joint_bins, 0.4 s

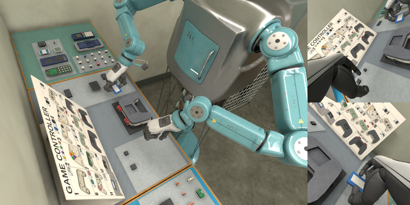R joints 51 42 -83 119 19 -76 77, 406 -131 59, -4 1 -100, 100 8 -4, 19, tips 17 23 107, 17 69 108, 6 45 63. L joints 41 59 -63 127 33 -61 45, 399 191 110, 0 0 -100, -91 42 0, 21, tips 15 -22 124, 15 -72 125, 7 -43 74. Torso joints 408. Base. Camera 687 462 756, -44 -49 -76, -84 52 15

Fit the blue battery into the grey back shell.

133 66 126 97 140 91 144 10 128 128 128 128 128 128 128 128 128 128 128 128 128 128 128 128 56 128 128 128 128 128 128 128 128 128 128 128 128 128
